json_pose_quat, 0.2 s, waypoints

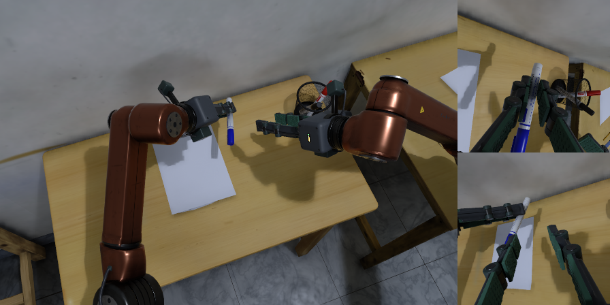R 726 23 189, 65 39 -65, 22 -92 -33, 46. L 821 106 139, 36 -61 -71, -15 -79 60, 14. Camera 352 255 935, 41 -14 -90, -33 -94 -1
{"right": {"position": [0.726, 0.023, 0.189], "rotation": [0.197, -0.907, -0.040, -0.369], "gripper": 0.046}, "left": {"position": [0.821, 0.106, 0.139], "rotation": [0.327, 0.923, -0.012, 0.201], "gripper": 0.014}}

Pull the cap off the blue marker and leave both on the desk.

{"right": {"position": [0.716, 0.051, 0.189], "rotation": [0.210, -0.909, 0.069, -0.354]}, "left": {"position": [0.822, 0.106, 0.138], "gripper": 0.000}}
